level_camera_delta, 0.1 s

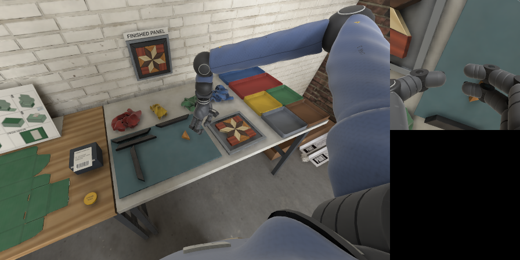R 40 655 601, 1 100 0, -66 1 -75, 24, tips 0 -25 157, 15 22 159, -15 22 159. Camera 1533, 0 75 67, 100 0 0

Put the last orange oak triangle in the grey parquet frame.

R440505495500530501502t500500501i500502501m500502501
